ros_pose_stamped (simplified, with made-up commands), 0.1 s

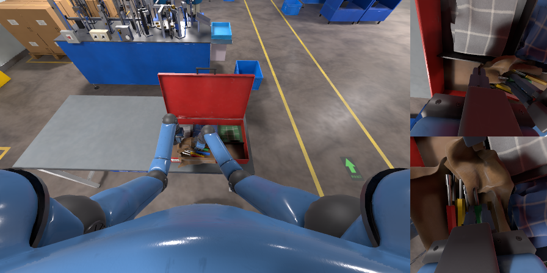R 533 57 833, 5 33 -94, 99 -14 0, 16. L 565 174 877, 4 -5 -100, -3 -100 5, 4. Base. Head 0 58. Camera 99 0 1671, 53 0 -85, 0 -100 0
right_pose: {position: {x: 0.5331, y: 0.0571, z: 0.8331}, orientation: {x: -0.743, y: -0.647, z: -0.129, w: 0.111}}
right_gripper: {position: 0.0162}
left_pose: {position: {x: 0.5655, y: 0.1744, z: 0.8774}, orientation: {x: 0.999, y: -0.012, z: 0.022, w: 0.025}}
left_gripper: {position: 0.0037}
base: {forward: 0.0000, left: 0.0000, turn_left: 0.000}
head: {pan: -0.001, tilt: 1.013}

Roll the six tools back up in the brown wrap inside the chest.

right_pose: {position: {x: 0.5332, y: 0.0572, z: 0.8330}, orientation: {x: -0.743, y: -0.647, z: -0.129, w: 0.111}}
right_gripper: {position: 0.0312}
left_pose: {position: {x: 0.5656, y: 0.1744, z: 0.8776}, orientation: {x: 0.999, y: -0.012, z: 0.022, w: 0.025}}
left_gripper: {position: 0.0016}
base: {forward: 0.0000, left: 0.0001, turn_left: 0.001}
